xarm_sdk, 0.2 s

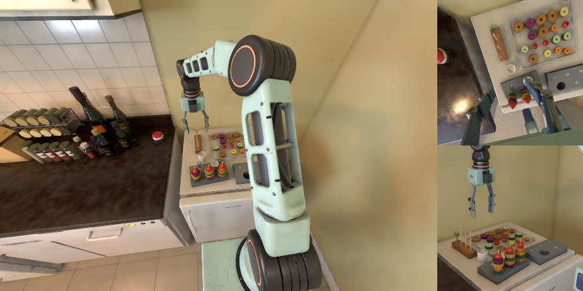R 574 167 254, -1 0 -100, 0 -100 0, 80. Base. Camera 0 126 718, 69 -8 -72, -12 -99 0
arm.set_servo_cartesian([573.8, 166.6, 254.2, 179.7, 0.5, 0.0])
arm.set_gripper_position(494)
base.move(0.0, 0.0, 0.0)

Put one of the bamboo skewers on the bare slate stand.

arm.set_servo_cartesian([613.0, 172.6, 223.2, 180.2, 0.0, -0.1])
arm.set_gripper_position(293)
base.move(-0.2, -0.3, 0.0)
